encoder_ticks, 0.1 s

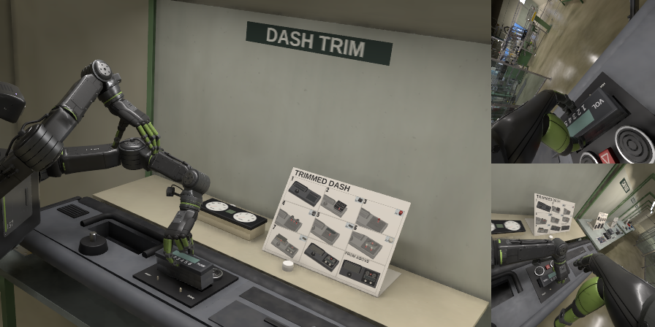R joints 132 1 -75 72 -90 106 -109, 421 70 384, 0 0 -100, 100 0 0, 96, tips 15 -12 123, 21 106 124, 4 106 125, -13 107 122, -28 104 102. L joints 100 19 -101 59 133 -71 -93, 575 37 77, 28 -7 -96, 51 86 9, 48, tips 15 -14 125, 24 -76 125, 6 -76 125, -10 -42 56, -22 -42 51. Torso joints 366. Base. Camera 879 -1397 887, -9 94 -33, 99 13 8
3551,2061,1190,2863,1026,3249,809,96,15,-12,123,21,106,124,4,106,125,-13,107,122,-28,104,102,3185,2259,898,2718,3566,1239,986,48,15,-14,125,24,-76,125,6,-76,125,-10,-42,56,-22,-42,51,366,0,0,2048

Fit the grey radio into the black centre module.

3551,2061,1190,2864,1026,3249,810,96,15,-12,123,21,106,124,4,106,125,-13,107,122,-28,104,102,3166,2266,913,2704,3580,1233,966,33,18,-52,114,22,-56,121,6,-57,119,-10,-42,57,-22,-42,51,366,0,0,2048
